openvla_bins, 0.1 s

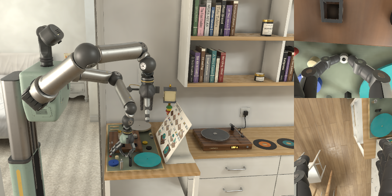R -1 71 1370, -2 95 32, -3 -32 95, 126, tips 0 -75 145, 23 74 147, 0 74 147, -23 74 147. L -134 360 1837, -7 95 31, 99 4 12, 13, tips 0 18 145, 23 -97 134, 0 -13 146, -23 -98 133. Base. Camera 954, 2 -95 -32

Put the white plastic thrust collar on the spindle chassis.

128 128 128 128 128 128 255 128 128 128 128 128 128 128 128 128 128 128 128 128 127 128 128 128 128 1 128 128 128 128 130 129 128 128 128 128 130 129 128 128 128
